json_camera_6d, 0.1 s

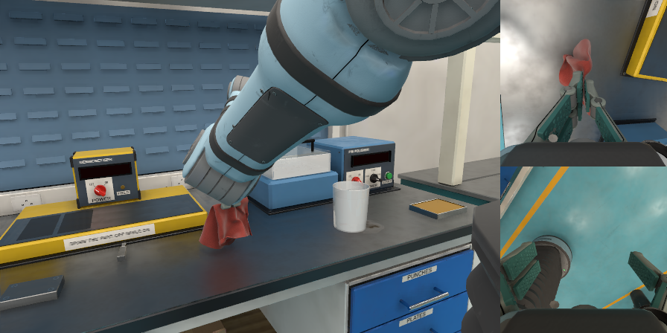R 839 34 428, 4 98 21, 93 4 -37, 120. L -44 71 699, -17 90 40, -57 -42 70, 2. Camera 339, -4 -98 -21
{"right": {"position": [0.839, 0.034, 0.428], "rotation": [0.372, -0.209, 0.904, 0.928, 0.043, -0.371], "gripper": 0.120}, "left": {"position": [-0.044, 0.071, 0.699], "rotation": [-0.802, 0.113, -0.586, -0.573, -0.422, 0.703], "gripper": 0.002}}

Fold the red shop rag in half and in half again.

{"right": {"position": [0.839, 0.034, 0.428], "rotation": [0.372, -0.209, 0.905, 0.928, 0.043, -0.371], "gripper": 0.120}, "left": {"position": [-0.045, 0.069, 0.698], "rotation": [-0.969, -0.078, -0.234, -0.178, -0.439, 0.881], "gripper": 0.000}}
